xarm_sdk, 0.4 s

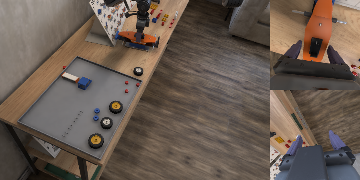R 359 -524 984, 0 0 -100, -94 -34 0, 94. L 338 85 838, 0 0 -100, 70 -71 0, 88. Base. Camera -526 853 1679, 47 -44 -76, -58 -81 11
right.set_servo_cartesian([358.7, -523.9, 984.0, -180.0, 0.0, -70.0])
right.set_gripper_position(850)
left.set_servo_cartesian([338.0, 85.5, 837.5, 180.0, 0.1, 44.8])
left.set_gripper_position(798)
base.move(0.0, 0.0, 0.0)

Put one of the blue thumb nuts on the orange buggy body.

right.set_servo_cartesian([359.0, -523.5, 984.0, -179.9, 0.1, -70.0])
left.set_servo_cartesian([301.8, 139.4, 882.2, 180.0, 0.1, 44.8])
